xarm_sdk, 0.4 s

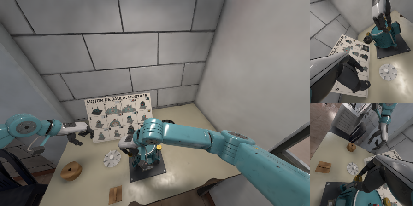R 359 100 955, 0 0 -100, 36 93 0, 10, tips 15 29 124, 15 63 125, 6 44 70. L 426 323 972, 0 0 -100, -69 73 0, 21, tips 15 -22 125, 15 -71 125, 6 -44 74. Base. Camera 135 -3 1432, 77 -3 -63, -4 -100 0
right.set_servo_cartesian([358.5, 100.0, 954.8, 179.8, -0.3, 158.8])
right.set_gripper_position(86)
right.move_thumb(15.4, 28.8, 124.3)
right.move_index(15.2, 63.1, 125.3)
right.move_middle(6.5, 43.9, 69.9)
left.set_servo_cartesian([425.9, 322.9, 972.4, -179.8, 0.0, -136.6])
left.set_gripper_position(184)
left.move_thumb(15.0, -21.9, 124.6)
left.move_index(15.4, -71.5, 125.3)
left.move_middle(6.1, -43.8, 73.8)
base.move(0.0, 0.0, 0.0)

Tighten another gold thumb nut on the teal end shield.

right.set_servo_cartesian([359.0, 99.9, 954.6, 179.8, -0.3, 150.9])
right.set_gripper_position(0)
right.move_thumb(16.4, 48.4, 118.2)
right.move_index(18.2, 44.1, 118.3)
right.move_middle(6.5, 43.9, 66.0)
left.set_servo_cartesian([426.0, 323.0, 972.3, -179.8, 0.0, -136.6])
left.set_gripper_position(187)
left.move_thumb(15.4, -21.3, 124.6)
left.move_index(14.7, -71.6, 125.9)
left.move_middle(6.3, -44.2, 73.4)
base.move(0.0, -0.1, 0.0)
